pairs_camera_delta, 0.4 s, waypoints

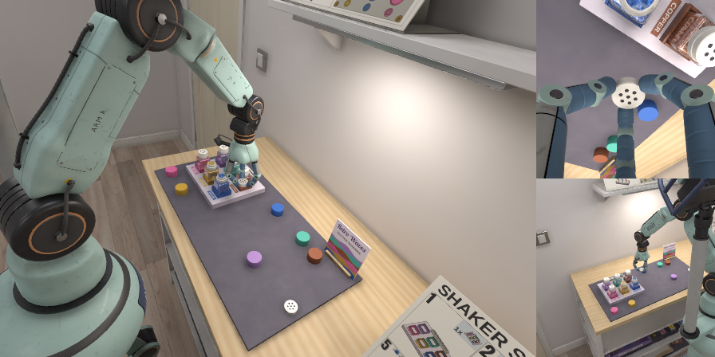R -83 7 910, -10 80 60, 83 -27 49, 28, tips 0 -19 146, 20 12 146, -21 12 146. Base. Camera 685, 10 -79 -60

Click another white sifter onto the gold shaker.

position x=-76 y=-71 z=+54 rotation rx=+0.1 ry=-0.3 rz=+0.4 grip=-15 thumb thumb_x=+0 thumb_y=+14 thumb_z=-7 index index_x=-20 index_y=-11 index_z=-11 middle middle_x=+21 middle_y=-9 middle_z=-10 | base forward=+0 left=+0 turn_left=+0.0
